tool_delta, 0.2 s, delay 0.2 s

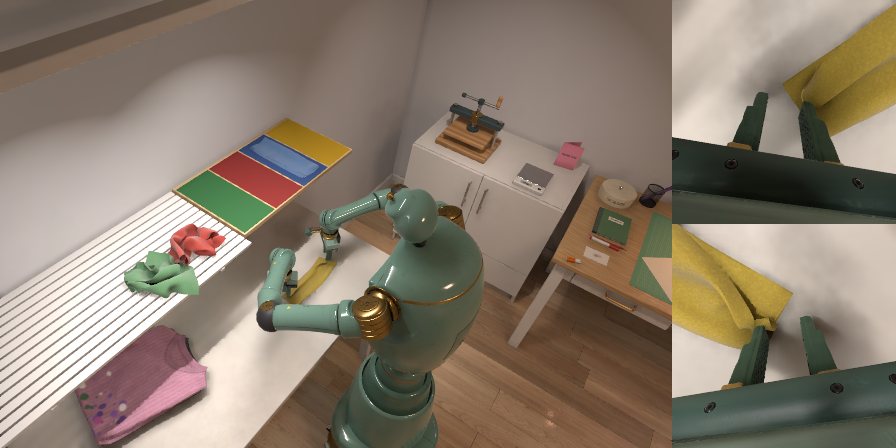R 79 1491 1322, -1 100 3, -27 -3 96, 33. L -91 1489 1099, -1 100 0, 100 1 5, 33. Base. Camera 2302, 5 70 71, 100 -8 0

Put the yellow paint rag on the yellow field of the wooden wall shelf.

R496494472501501521522 L495507473501501478522 B500500500
